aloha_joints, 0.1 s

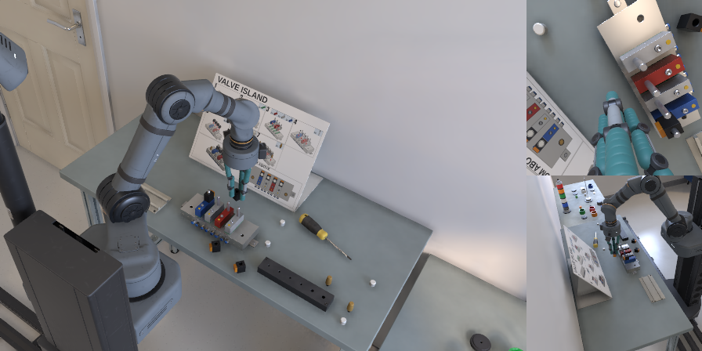R joints -49 70 23 106 -16 59 40, 489 -11 948, 1 0 -100, -98 -22 -1, 24. Torso joints 734. Base. Camera -434 -607 2087, 63 35 -69, 55 -83 7
[-0.847, 1.225, 0.399, 1.851, -0.275, 1.034, 0.696, 0.19, 0.734, 0.000, 0.000, 0.000]

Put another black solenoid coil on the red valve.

[-0.857, 1.256, 0.332, 1.846, -0.304, 1.130, 0.984, 0.14, 0.734, 0.000, 0.000, 0.000]
